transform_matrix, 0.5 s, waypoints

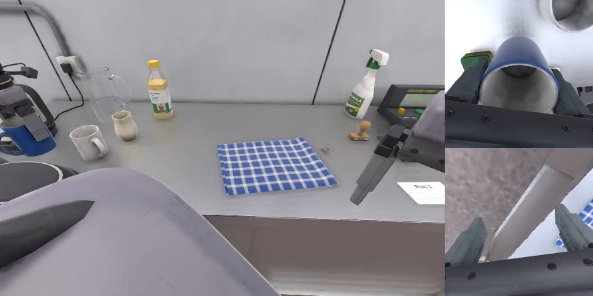R 341 6 242, 0 0 -100, 0 100 0, 94. L 30 739 140, 0 0 -100, 46 -89 0, 81. Head 47 38. Camera 117 64 422, 54 58 -61, 73 -68 0
right matrix: -1.000 0.000 0.000 0.341 0.000 1.000 0.000 0.006 0.000 0.000 -1.000 0.242; gripper: 0.094
left matrix: 0.887 0.462 0.005 0.030 0.462 -0.887 0.001 0.739 0.005 0.002 -1.000 0.140; gripper: 0.081
head: 0.822 0.660

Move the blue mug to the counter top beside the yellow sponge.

right matrix: -1.000 0.000 0.000 0.341 0.000 1.000 0.000 0.005 0.000 0.000 -1.000 0.241
left matrix: 0.887 0.462 0.002 0.028 0.462 -0.887 0.005 0.741 0.004 -0.004 -1.000 0.071; gripper: 0.070
